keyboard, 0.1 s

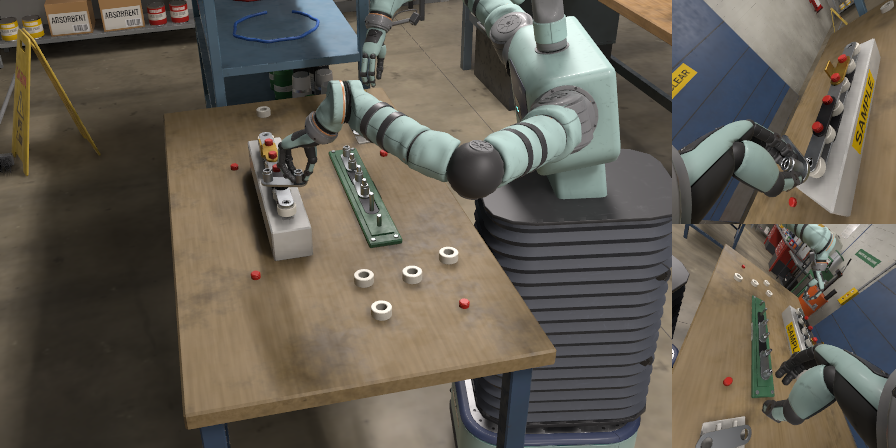R 60 758 1858, 0 100 0, -47 0 -88, 31, tips 13 18 104, 20 61 105, 5 61 105. L -108 766 1402, -6 100 1, 95 6 -31, 10, tips 13 -23 104, 21 -47 106, 5 -45 105. Base. Camera 936, -2 53 85, 100 4 0

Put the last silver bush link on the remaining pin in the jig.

R> x1 L> d11 r1 w4 e4 x10
